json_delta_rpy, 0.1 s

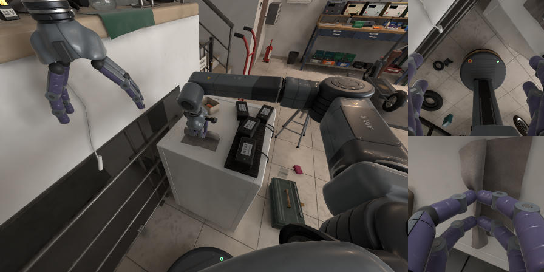R 657 -205 913, 29 -23 -93, -73 58 -37, 0, tips 22 -7 177, 22 10 176, -22 10 176, -22 -8 177. L 525 104 1216, 0 0 -100, 0 -100 0, 151, tips 22 88 176, 22 -88 176, -22 -88 176, -22 88 176. Head -20 45. Camera 127 -28 1432, 66 -24 -71, -34 -94 0

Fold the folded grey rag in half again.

{"right": {"ring": {"ring_x": 0.0, "ring_y": 1.0, "ring_z": -0.1}}}
